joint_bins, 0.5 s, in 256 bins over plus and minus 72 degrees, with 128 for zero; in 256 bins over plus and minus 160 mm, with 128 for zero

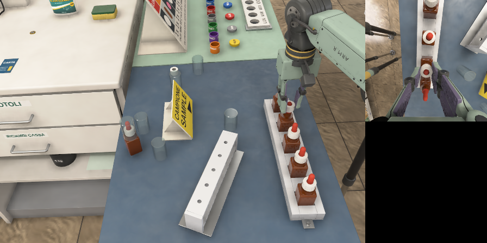R joints -82 111 53 139 48 96 -159, 465 4 119, 0 0 -100, 100 4 0, 25. Torso joints 618. Base. Camera 697 639 715, 5 -70 -71, -100 1 -8

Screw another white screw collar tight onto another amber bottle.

128 128 130 129 129 127 128 49 128 128 128 128
